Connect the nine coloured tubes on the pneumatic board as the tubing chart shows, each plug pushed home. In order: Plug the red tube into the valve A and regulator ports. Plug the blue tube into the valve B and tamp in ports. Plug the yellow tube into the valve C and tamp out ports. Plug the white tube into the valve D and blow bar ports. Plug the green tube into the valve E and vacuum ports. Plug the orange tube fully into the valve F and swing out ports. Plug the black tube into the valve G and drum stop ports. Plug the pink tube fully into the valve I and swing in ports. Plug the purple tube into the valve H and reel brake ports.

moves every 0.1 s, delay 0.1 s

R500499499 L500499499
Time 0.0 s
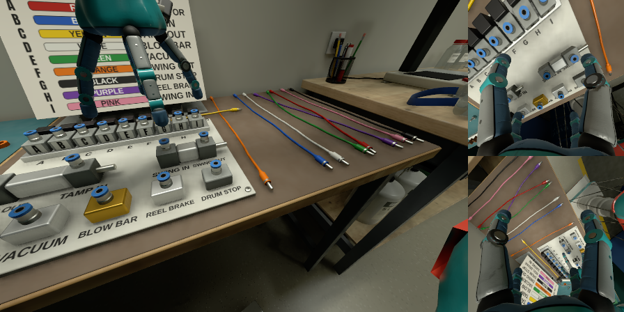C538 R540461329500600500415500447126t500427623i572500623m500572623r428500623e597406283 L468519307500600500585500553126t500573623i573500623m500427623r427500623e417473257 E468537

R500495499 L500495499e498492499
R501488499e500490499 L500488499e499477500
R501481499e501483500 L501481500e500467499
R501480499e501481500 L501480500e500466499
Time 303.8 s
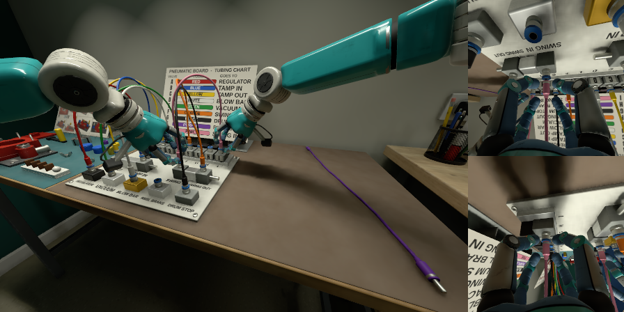C525 R491544364443577530419454463032t500477623i523500623m500523623r477500623e568482297 L461540341532577555412545489032t500522623i523500623m500477623r477500623e384507271 E500525

hold
hold
hold
Lt500495500i496500500m500505500r505500500
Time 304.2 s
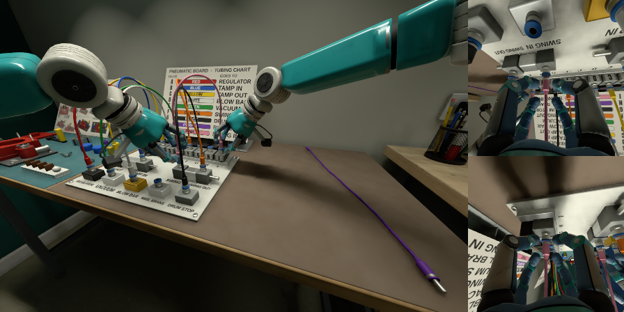C525 R491544364443577530419454463032t500477623i523500623m500523623r477500623e568482297 L461540341532577555412545489032t500522623i523500623m500477623r477500623e384507271 E500525

hold
Lt500495500i496500500r506500500
Lt500494500i496500500m500505500r506500500
Lt500495500i496500500m500505500r506500500
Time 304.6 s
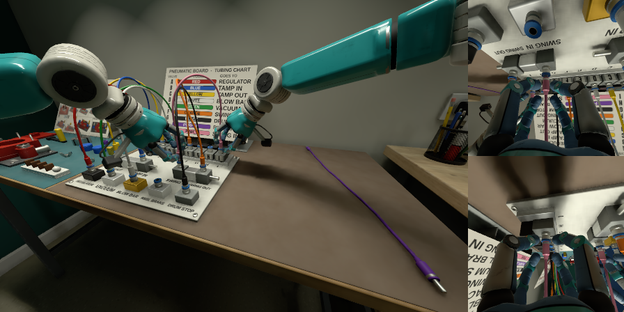C525 R491544364443577530419454463032t500477623i523500623m500523623r477500623e568482297 L461540341532577555412545489021t500516623i519500623m500482623r483500624e384507271 E500525

Lt500495500i496500500m500505500r506500500
Lt500494500i495500500m500505500r506500500
Lt500495500i495500500m500505500r506500499
Lt500494500i495500500m500505500r506500499
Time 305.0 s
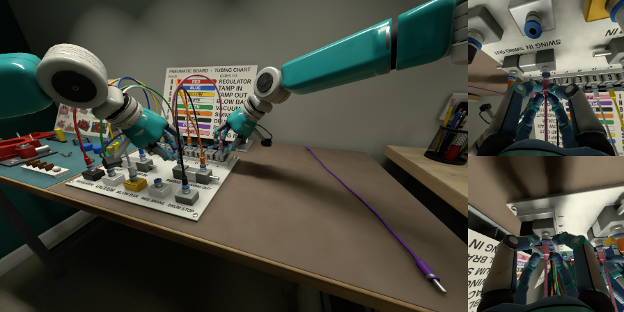C525 R491544364443577530419454463032t500477623i523500623m500523623r477500623e568482297 L461540341532577555412545488009t500510624i514500623m500488623r489500624e384507271 E500525

Lt500494500i495500500m500506500r507500499
Lt500494499i495500500m500506499
Lt500494499i495500500m500507499r508500500
Lt500493499i494500499m500508499r510500500
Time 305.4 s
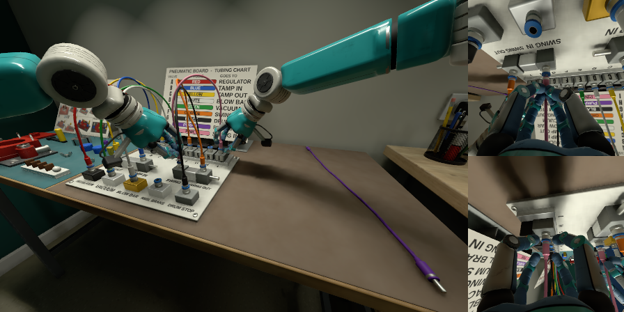C525 R491544364443577530419454463032t500477623i523500623m500523623r477500623e568482297 L461539341532577556412545489002t500505624i510500624m500490625r491500625e384507271 E500525

Li493500499m500503498r511500499
Li492500500r505500496
Li491500501m500503497
L500501500i489500499
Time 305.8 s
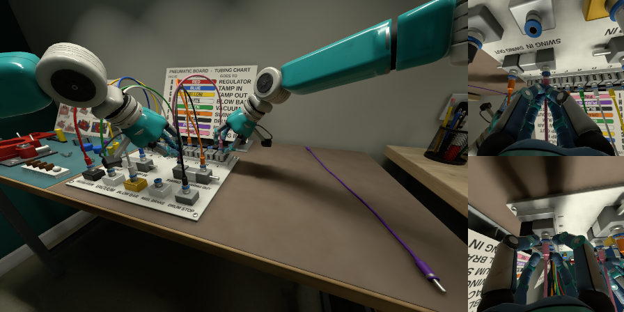C525 R491544364443577530419454463032t500477623i523500623m500523623r477500623e568483297 L460539341532577556412545489002t500504626i508500627m500489625r491500627e384507271 E500525

Lt500487493i483500489m500516492r520500491
L500501499t500478485i470500474m500528481r535500480
L500503499t500482489i477500481m500521487r528500486
L500507499t500488493i484500488m500514492r520500490
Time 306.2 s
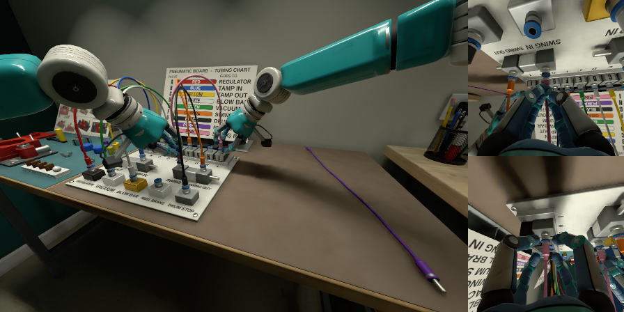C525 R491544364443577530419454463032t500477623i523500623m500523623r477500623e568483297 L460540341532576556412546489000t500502624i507500626m500492624r493500627e384507271 E500525

L500510499t500491495i487500492m500511494r517500492
L500513498
L500515498m500510495
L500516498
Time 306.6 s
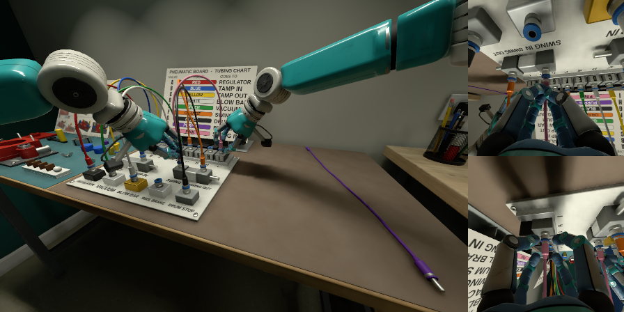C525 R491544364443577530419454463032t500477623i523500623m500523623r477500623e568483297 L460541341533575557412546490000t500502625i508500626m500492624r492500628e383508271 E500525

L500515499
hold
hold
L500509500
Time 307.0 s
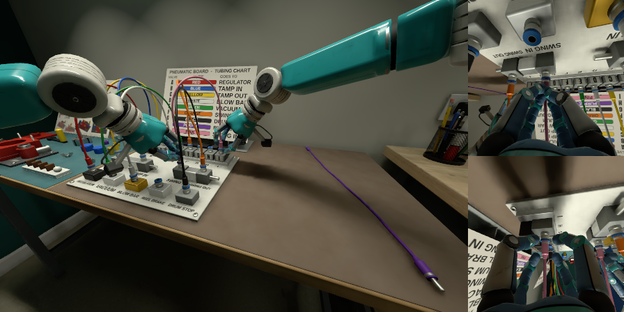C525 R491544364443577530419454463032t500477623i523500623m500523623r477500623e568483297 L460542341533575558412546490000t500502625i508500626m500492623r492500628e383509270 E500525

L500503501
L501501501
L501501501
hold
